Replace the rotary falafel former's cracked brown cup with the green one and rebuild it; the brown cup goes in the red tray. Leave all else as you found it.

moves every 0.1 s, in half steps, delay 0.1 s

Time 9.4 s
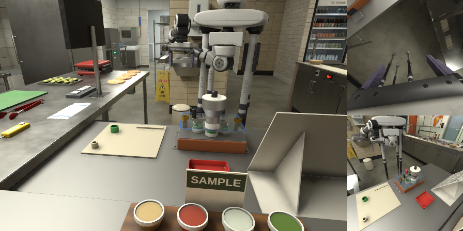C521 R513541547500600500408500538110e506513632

hold
B503497500
B512491500
B524482500
B535474500
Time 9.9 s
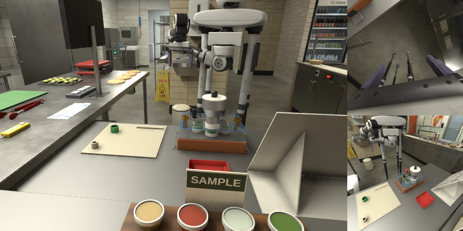C521 R508540545500600500408500538110e501513629

B542468500
B547464500
B548463500
B546465500
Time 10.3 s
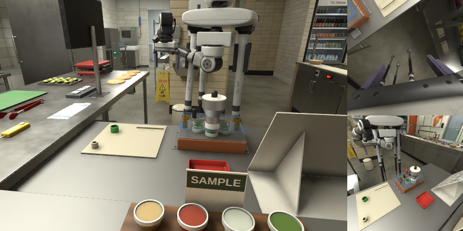C521 R487541532500600500408500538110e480513617

B540470500
B531476500
B521484500
B509493500
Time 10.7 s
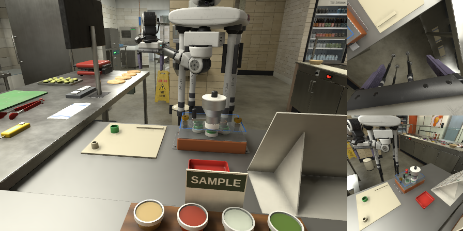C521 R471541523500600500408500538110e464513608

hold
hold
hold
hold
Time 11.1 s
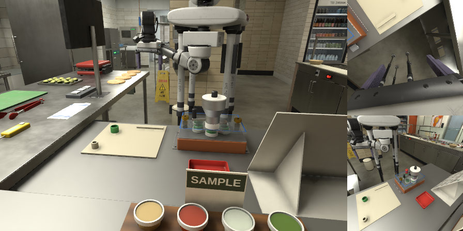C521 R471540523500600500408500538110e464513608

hold
hold
R514502486498500500500e503482494
R530506468496498502500e500472484
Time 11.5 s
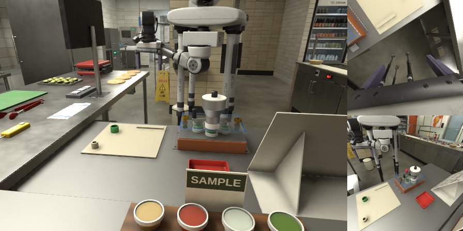C521 R472541522500600499408500538110e464512607

R550506448491496505500e492472471
R564506432483494506500e483482462
R571506423477492509500e480484454
R571504421475490509500e482482450
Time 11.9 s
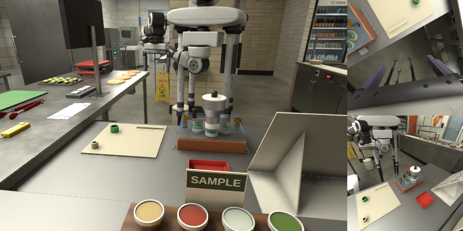C521 R485542509495599489406499535110e462507599

R573504421475490507500e483478444
R573504419473490507500e485476439
R573504419473490507500e479486426
R573504419473490507500e471504407
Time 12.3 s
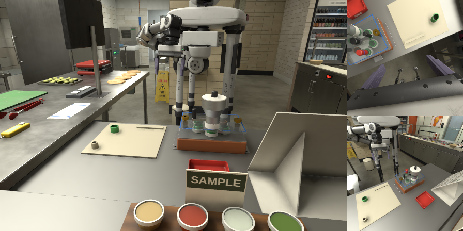C521 R500543492491595471404499528110e458502585

R575504417472490505500e472508397
R575506417472490505500e479510388
R573506419472490505500e489508387
R573506419472490505500e492514384
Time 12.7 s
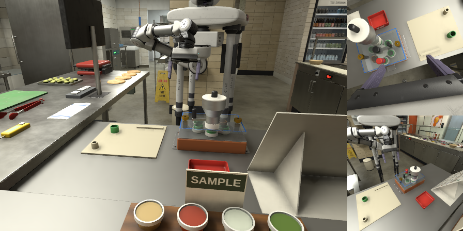C521 R516544475489587452402500521110e454503562

R571506419472490505500e502514383
R571506417472490505500e513506388
R573508417474490503500e516518383
R571510421476490503500e523518390
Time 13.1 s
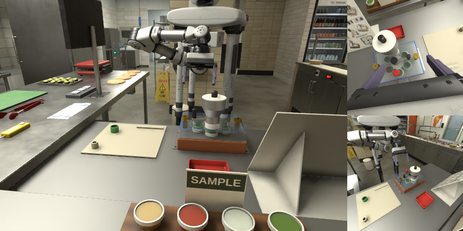C521 R531546458491577436401500514110e456505537

R557512435482494502500e526508414
R539512451490498501500
R519510470
R504510483
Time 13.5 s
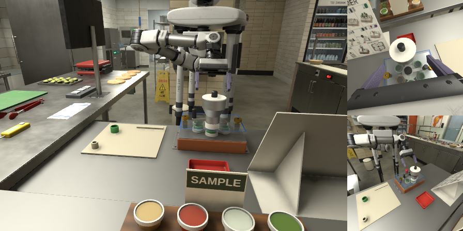C521 R540549448492571430401500511110e462506524

R499506492
R500504496
hold
hold
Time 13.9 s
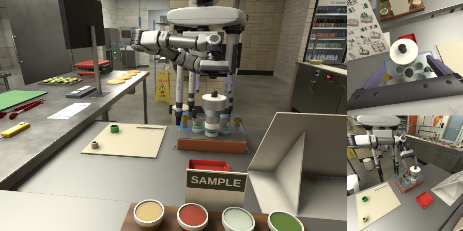C521 R540550446492571430401500511110e462506523

hold
R499512490
R495524478
R494538466
R493544459
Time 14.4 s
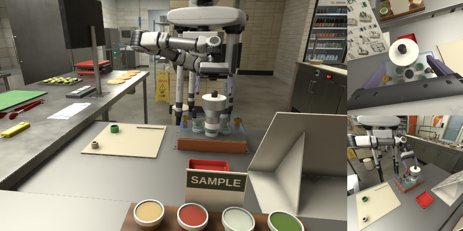C521 R540553443492571430401500511110e462509521

R495544458498498500500
R498538464
R497526474
R498514484
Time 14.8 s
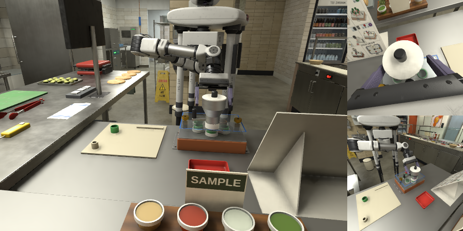C521 R539562435492571430401500510110e463513517

R499506492
R500502498
hold
R500500500500500500466
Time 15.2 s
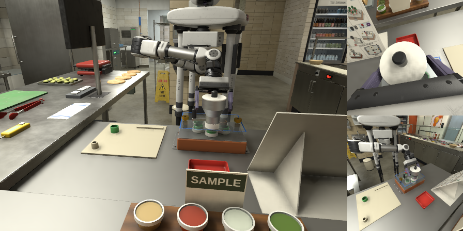C521 R539563434492570429401500510110e463513516

hold
hold
hold
hold
hold
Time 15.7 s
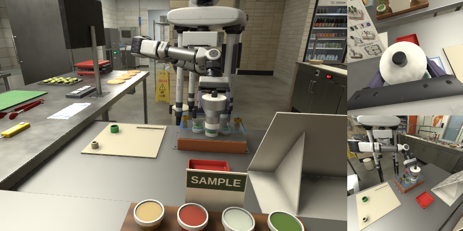C521 R539563433493570429401500510086e463514516

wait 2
R498496500
R498492500
R500486500
R500484500
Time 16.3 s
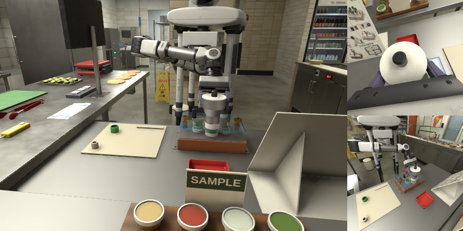C521 R539562434492571430401500511085e463513516

R500476500500500500500
R496466500
R482460498500502500500
R463460494500504500500
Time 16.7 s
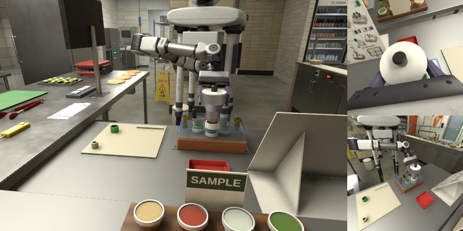C521 R537556433492571430401500511085e463510519

R434474488500508500500e478506539
R412492484498514500500
R399510484498516500500
R398520486498516500500
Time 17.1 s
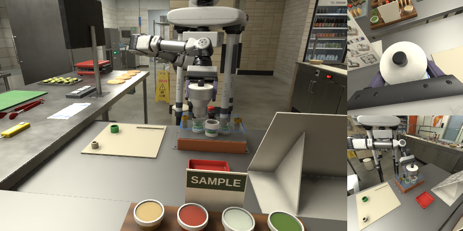C521 R520554430486570430402500519085e458512528

R398528488500516500500
R402534489500516500500
R406542489500516500500
R410550489500514500500
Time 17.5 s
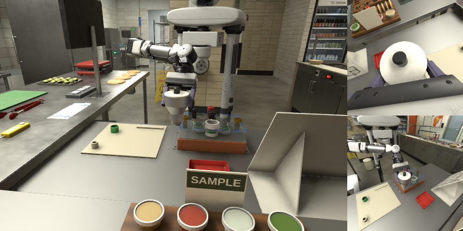C521 R499561427478571432405500531085e453517536

R416558488498514500500
R424566489498516500500e489548509
R439572493500514500500
R453572494500512502500
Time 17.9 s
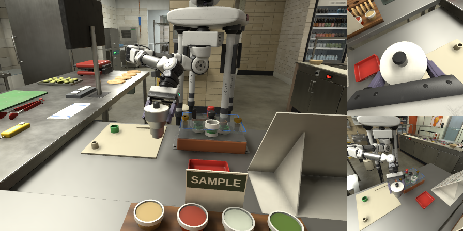C521 R483575425472570435409500540085e451526539

R471558497500508502500
R488542499500504500500
R498520502
hold
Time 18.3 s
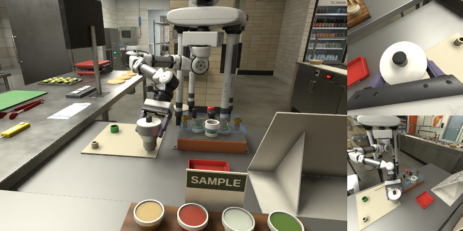C521 R479585424469570436410500544085e450532538

hold
R500498500
hold
R500504500
R500508502
R498510502
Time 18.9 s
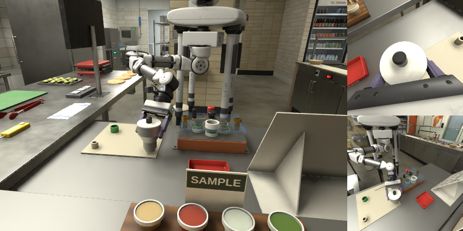C521 R479586424469570436410500544085e450532538

R498506500
R498504500
hold
hold
R500504500500500500524
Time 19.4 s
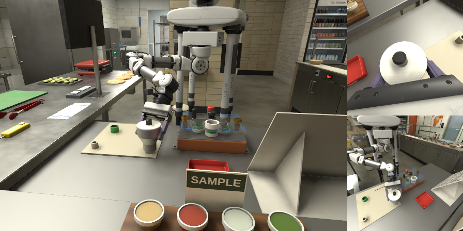C521 R479587424469570436410500544085e450533538

hold
hold
hold
hold
hold
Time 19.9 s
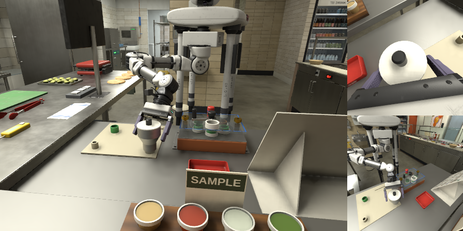C521 R479587424469570436410500544109e450533538

hold
hold
R503486506
R505470511
R511448521
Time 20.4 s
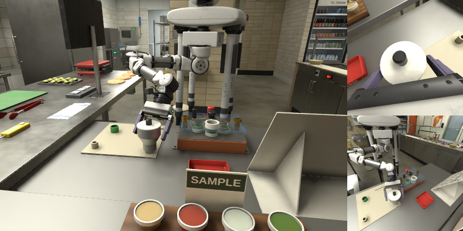C521 R479584425469570436410500544109e450531539

R515434526500506500500
R518434530506532497500
R522446532511562493500e526460428
R530462531513584488500
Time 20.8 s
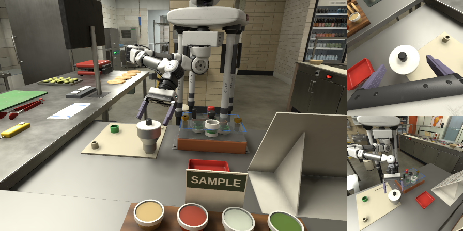C521 R483571432457573447422500563109e452522534

R532474532512598484500e555458387
R536482534510604483500e566436397
R542482533508604483460e570434413
R548484531504604481460e564448430
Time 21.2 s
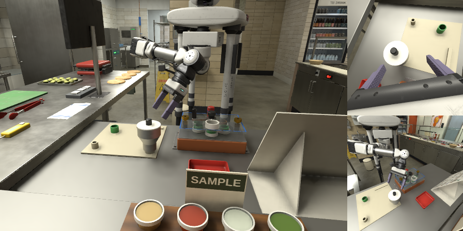C521 R490567439444582490484501599109e465511514

R551486526500604480460e550472446
R553490524496602480500e540476463
R557492521492602483460e525486477
R559494519488602485460
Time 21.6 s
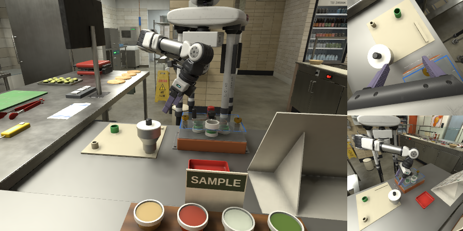C521 R501564444463589525556500583074e474505505

R560496517484602486472
R558498513483602490500
R556498510481602492500e482504520
R555500508481602496500e479500527
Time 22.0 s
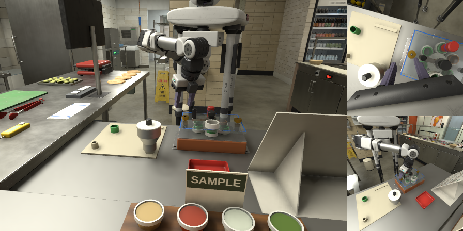C521 R514564447492595530598501522046e472506507

R553500506482602498500e480488535
R553500504480602502500e477500531
R553502504481602506500e477518523
R551504504483604510500e482520514
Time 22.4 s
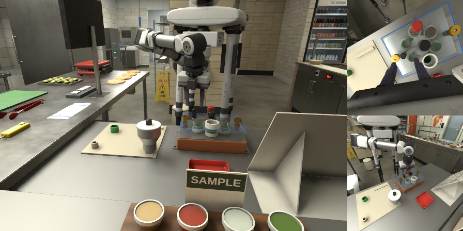C521 R525564449509598515586500450046e467507513

R549504504486604514500e492516501
R547506505490602515500e505502491
R545510503492594515500e516496480
R541514505495572513500e521492475
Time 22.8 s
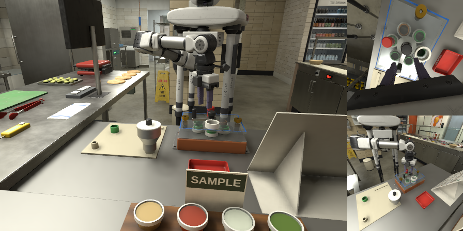C521 R535565450504600501530500405046e468508512

R537516506497546508500
R521516504498522504500
R506514501
hold
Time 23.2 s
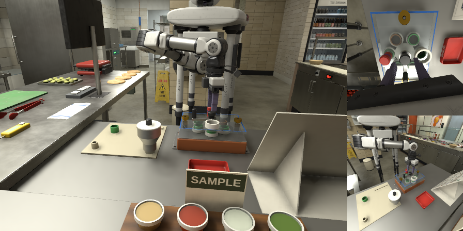C521 R540569450500600499509499400046e471506508

R500504500
hold
hold
hold
R500514500
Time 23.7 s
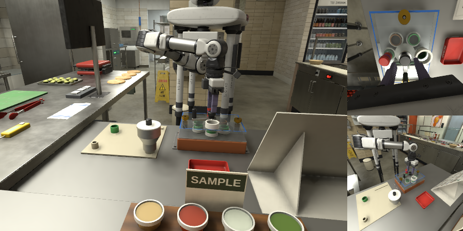C521 R540569450500600500510500400046e471507508

R502526500
R502528500
R500522500
R500512502
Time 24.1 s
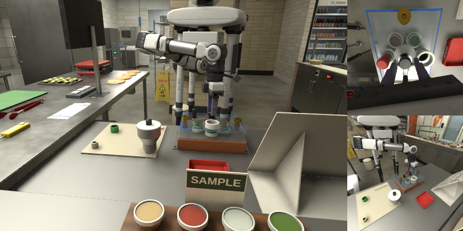C521 R540574450500600500510500400046e471509507

hold
hold
R500500498500502500476
hold
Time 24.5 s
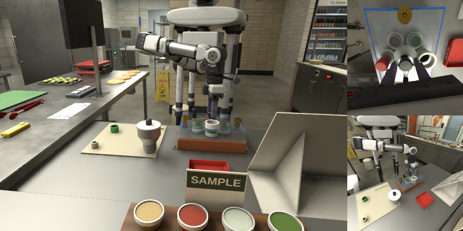C521 R540575451500600500510500400046e471509507

R500500500
hold
hold
hold
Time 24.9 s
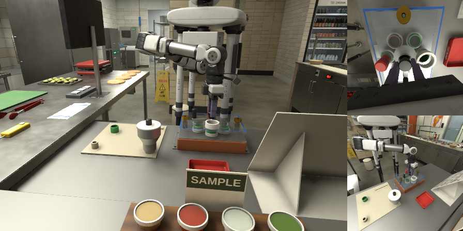C521 R540575450500600500509500400031e471509507

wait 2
R500500500500450500500
R500500502500400500500
R500500502500378500500
R500500500500376500500e491540493
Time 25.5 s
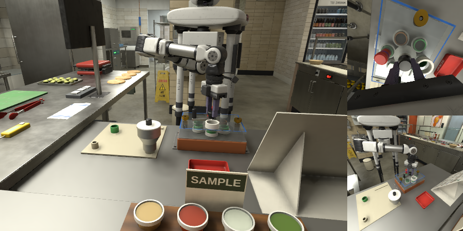C521 R540575450500600500561500421031e470513507

R500500500500376500500
R500500500500378500500
R500500500500378500500
R500500500500378500500
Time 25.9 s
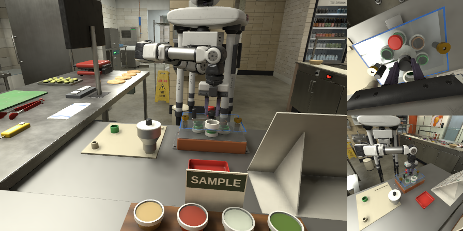C521 R540575450500600500600500499031e469520505

R500500500500378500500
R500500500500378500500
R500500500500378500500
R500500502500378500500e499530494
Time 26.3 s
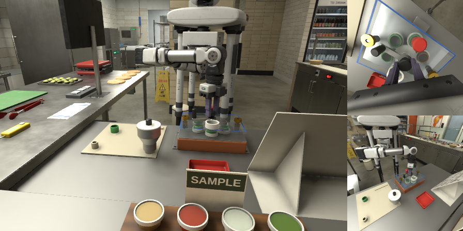C521 R540575450500600500563500577031e468525504

R500500502500378500500
R500500502500378500500
R500500500500378500500
R500502500500378500500
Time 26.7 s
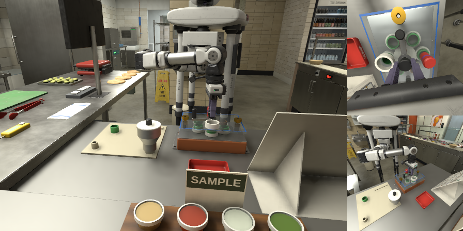C521 R541575450500600500479500598031e468530503

R500502500500378500500e498496502
R500502500500378500500e498484504
R500502500500378500500
R500502502500378500500
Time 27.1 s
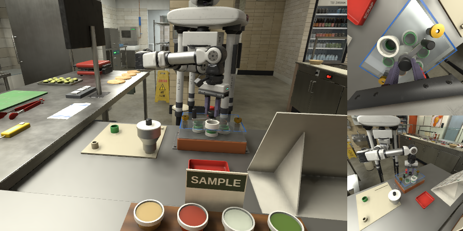C521 R541575450500600500411500545031e468529503

R500502502500378500500
R500502502500386500514
R500502500500426500512
Re498492502
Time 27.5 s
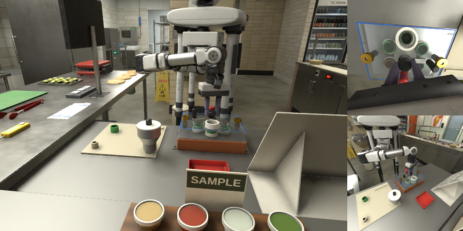C521 R541575450500600500404500472034e469531503

hold
R500500500500508500500e498482504
R500500500500550500500e497470508
R500498500500596500500
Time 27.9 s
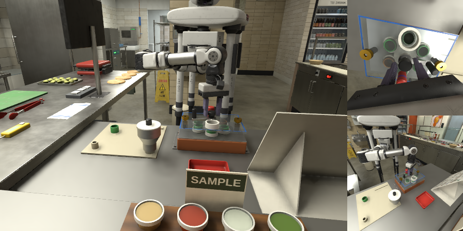C521 R541575450500600500401500484043e468527504

R500498500500618500500
R500500500500620500500
R500500500500622500500
R500500500500622500500
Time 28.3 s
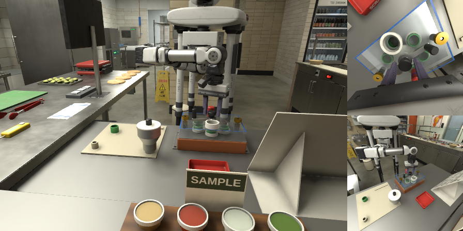C521 R541575450500600500424499565043e469521505

R500500498498622500500
R500500500498622500500e501482506
R500498500500622498500
R500500500500622498500e502484504
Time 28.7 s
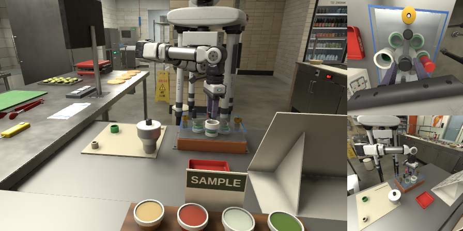C521 R540575450500600500504500600043e469517506

R500500500500622500500
R502500500500622500500
R500500500500622500500
R500500502500622500500
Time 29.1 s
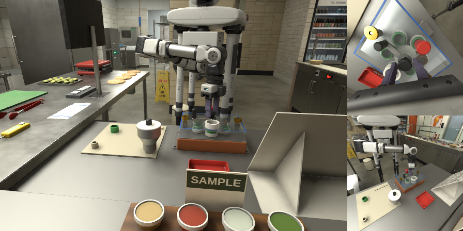C521 R540575450500600500581500559043e470511507

R500500502500622500500e503482506
R500500502500622500500e500496502
R500500500500622500500e496510498
R500500500500622500500
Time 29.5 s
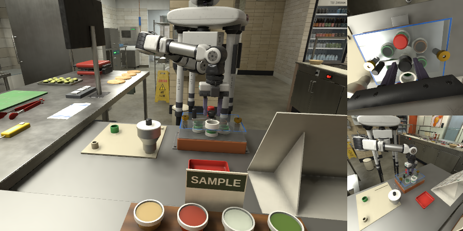C521 R540575451500600500597500474043e470509507

R500500500500622500500e498510498
R500500500500622500500
R500500498500620500500e498504500
R500500498500612500479e498508498
